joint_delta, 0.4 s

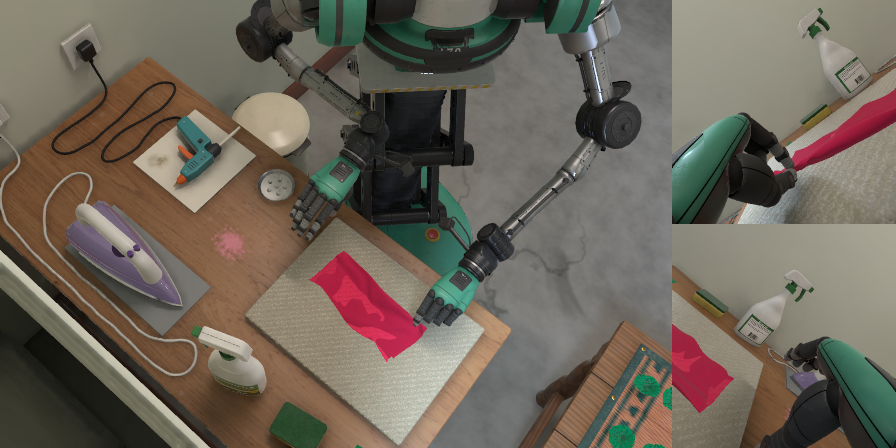R joints -29 26 -31 135 -67 -84 80, 309 -246 102, 37 -39 -84, 66 -53 54, 96, tips 15 -13 123, 21 105 124, 4 106 126, -13 107 122, -28 104 102. L joints 40 29 -76 82 83 12 -37, 515 -59 42, 47 -50 -73, -49 55 -68, 0, tips 17 -41 123, 19 -54 124, 7 -45 63, -10 -43 56, -22 -42 51. Torso joints 296. Camera 880 -322 1260, -44 8 -90, 9 99 5

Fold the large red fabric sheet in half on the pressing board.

R486551643532663545478475t500519502i500483501m500484500r500484499l500490505 L496501506505507495489510t498514501i496487501m500501510r500502507l500502506
